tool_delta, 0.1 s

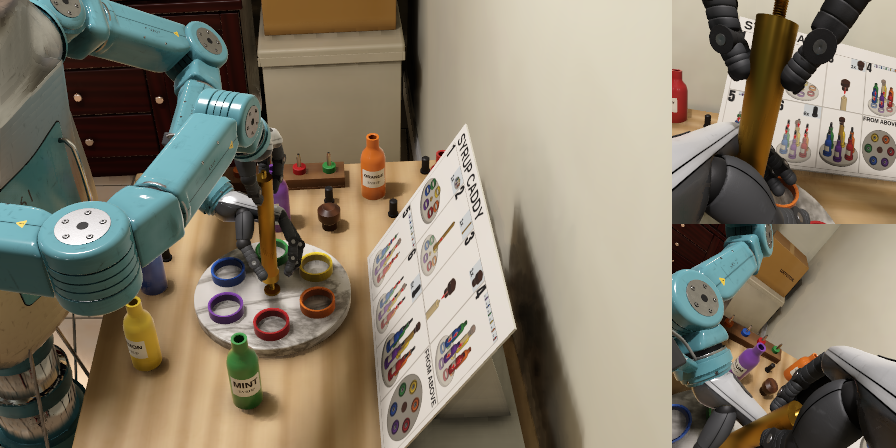R -137 813 1060, 0 100 0, 33 0 94, 17, tips 15 31 123, 21 62 125, 5 63 125. L -127 932 1018, 23 58 -78, -96 1 -27, 25, tips 15 -27 124, 22 -68 125, 3 -68 125. Base. Camera 1026, -2 64 77, 100 4 0

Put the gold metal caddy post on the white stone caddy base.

R500500500500500500485t503523491i499483494m500493497 L500500500500500500504t500503500i500499500m500499500 B500500500
